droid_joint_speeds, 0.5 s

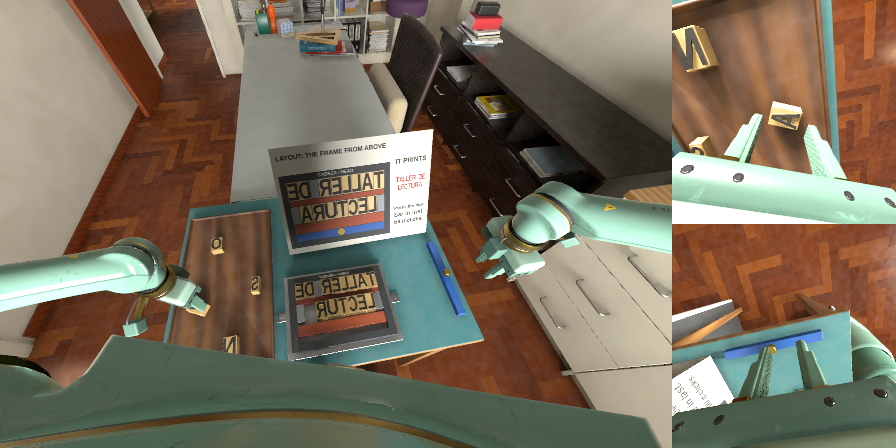R joints 88 58 -115 109 -125 74 -72, 400 -299 130, 0 0 -100, -96 -29 0, 30. L joints 6 79 -49 123 71 -71 -119, 245 377 64, 0 0 -100, 13 99 0, 53. Torso joints 409. Base. Camera 114 10 655, 56 8 -83, 13 -99 0

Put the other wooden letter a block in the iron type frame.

[0.00, 0.00, 0.00, 0.00, 0.00, 0.00, 0.00, 0.73, -0.01, -0.05, -0.02, -0.07, -0.04, 0.04, -0.03, 0.52, 0.000, 0.000, 0.000, 0.000]
